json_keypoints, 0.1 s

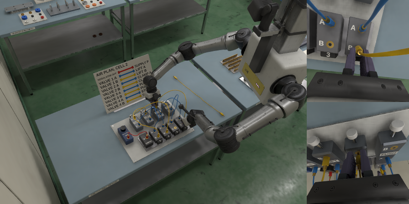R 567 -247 76, -12 40 -91, -96 -29 0, 15. L 415 -48 77, 12 -41 -90, -96 -29 0, 15. Base. Camera 937 839 1422, -21 -62 -76, -96 26 4
{"right": {"points": [581.1, -294.8, 185.1, 583.2, -241.5, 76.2, 550.0, -251.6, 76.2]}, "left": {"points": [399.5, 0.8, 186.0, 397.9, -53.2, 77.5, 431.1, -43.0, 77.5]}, "base": [0.0, 0.0, 0.000]}

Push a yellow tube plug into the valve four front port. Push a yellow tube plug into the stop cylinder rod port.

{"right": {"points": [576.6, -281.0, 193.3, 581.6, -241.9, 78.8, 551.3, -251.2, 78.7]}, "left": {"points": [403.1, -12.6, 193.5, 399.0, -51.5, 79.0, 429.3, -42.2, 79.1]}}
